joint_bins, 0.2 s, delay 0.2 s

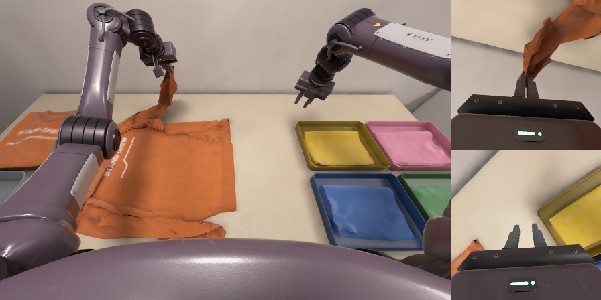R joints 109 39 -115 68 -69 11 -30, 657 -310 164, 26 0 -96, -48 -87 -13, 26. L joints 70 15 -15 51 -74 -68 -95, 761 225 247, 57 0 -82, -11 99 -8, 3. Torso joints 687. Base. Head 0 55. Camera 127 0 590, 57 0 -82, 0 -100 0

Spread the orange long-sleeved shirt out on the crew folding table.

128 128 128 128 128 128 128 60 126 129 121 129 140 134 123 0 128 128 128 128 128 128
